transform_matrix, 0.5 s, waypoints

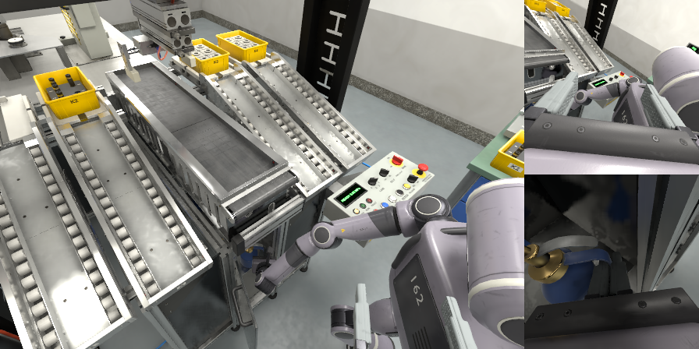R 499 -360 521, 11 -86 -50, -99 -9 -5, 6. L 294 75 1211, -15 -98 -13, -98 13 17, 94. Camera 473 218 1568, 5 -71 -70, -99 -10 2
right matrix: 0.007 -0.994 0.105 0.499 -0.504 -0.094 -0.859 -0.360 0.864 -0.047 -0.502 0.521; gripper: 0.006
left matrix: 0.153 -0.977 -0.150 0.294 -0.151 0.127 -0.980 0.075 0.977 0.172 -0.128 1.211; gripper: 0.094

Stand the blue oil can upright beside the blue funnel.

right matrix: 0.009 -0.996 0.094 0.502 -0.508 -0.085 -0.857 -0.363 0.861 -0.040 -0.506 0.516; gripper: 0.017
left matrix: 0.153 -0.977 -0.150 0.294 -0.151 0.127 -0.980 0.074 0.977 0.173 -0.128 1.211
